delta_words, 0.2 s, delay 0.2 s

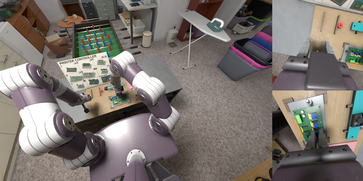R -151 740 389, -1 100 0, -33 0 95, 14. L -404 676 315, -23 87 42, 93 8 36, 49. Base. Camera 808, 0 86 51, 100 0 0

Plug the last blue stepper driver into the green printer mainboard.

R left 1 down 2 near 2 close 14 L tipaway 0 B500500500
